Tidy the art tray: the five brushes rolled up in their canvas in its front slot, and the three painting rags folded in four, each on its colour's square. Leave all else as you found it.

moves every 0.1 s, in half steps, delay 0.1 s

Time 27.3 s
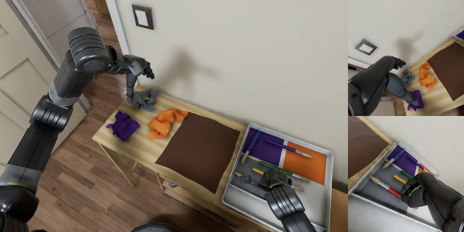C554 R576682299500600500551500586000t515539624i524554625m506551626r490540566l478539559e582631201 L470605355499600500453500412096t515512623i521394624m504394625r487393622l472396602e401611334

R498494501t500507498i499497499m500497498r500500499l501500499
R500480506500502500500t501511496i499495498m500494497r500500497l501500497
R504466511500504500500t501513496m500494497
R503474509t501511496i499495498r500500497l501500497
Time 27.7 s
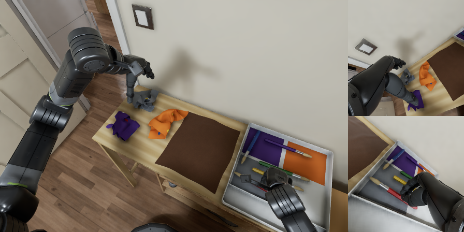C554 R576680300500600500552500586000t515542624i524551625m506550625r490540565l479539558e582630202 L470605354499600500453500412096t515512623i521394624m504394625r487393622l472396602e401611334

Rr500500497l501500497
R497496499t501511496i498495498r500500497
Rr500500497l500500498
Rm499496498l500500498
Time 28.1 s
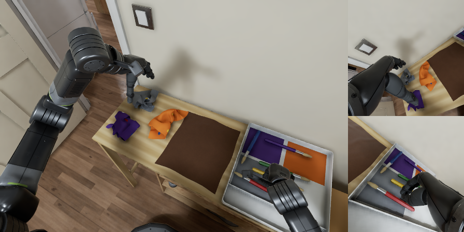C554 R576677301500600500553500585000t516543624i524551625m507550625r490540561l479539555e582630203 L470605355499600500453500412096t515512623i521394624m504394625r487393622l472396602e401611334

Rt500504498i500504501
Rt499484503i501521504m498488483r500501500
Rt499469504i498536503m499487465r500500502l500500501
Rt498457502i495544499m499494456r500501504
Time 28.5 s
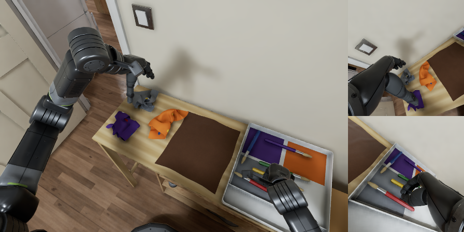C554 R576677301500600500553500585000t516541624i524557627m506547622r490540559l479539553e582630203 L470605355499600500453500412096t515512623i521394624m504394625r487393622l472396602e401611334

Rt501464498i494532496m501504469r500501504l500500504
Rt501472495i495520495r500500504
Ri496509497m501502496l500500503
Rm501502497l500500502
